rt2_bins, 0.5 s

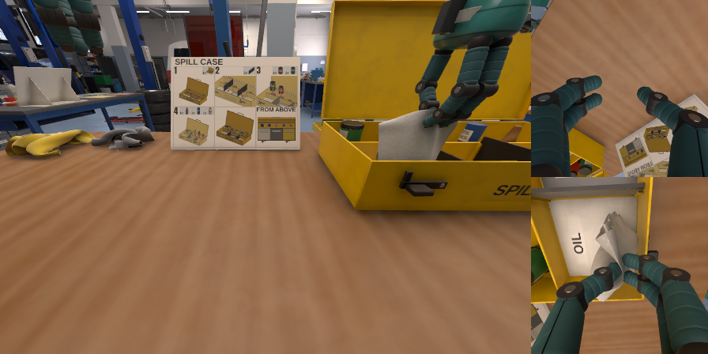R 489 -265 1010, 0 0 -100, -100 0 0, 0, tips 0 -5 146, 12 11 147, -12 10 147. L 445 209 1102, 0 0 -100, 74 67 0, 40, tips 0 29 145, 12 -28 147, -12 -28 147. Base. Head 0 30. Camera 199 0 1065, 87 0 -50, 0 -100 0

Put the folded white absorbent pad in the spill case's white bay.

0 153 127 102 128 128 128 255 128 128 128 128 128 128 128 128 128 128 128 128 128 128 128 173 128 128 128 128 128 128 128 128 128 128 128 128 128 128
